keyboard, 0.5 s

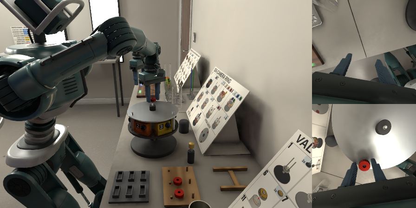R -21 323 873, 0 100 0, -80 0 -60, 36. L -93 308 1103, 0 100 0, -49 0 -87, 62. Base. Camera 505, -1 37 93, 100 2 0

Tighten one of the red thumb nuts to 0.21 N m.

R> a1 w1 q41
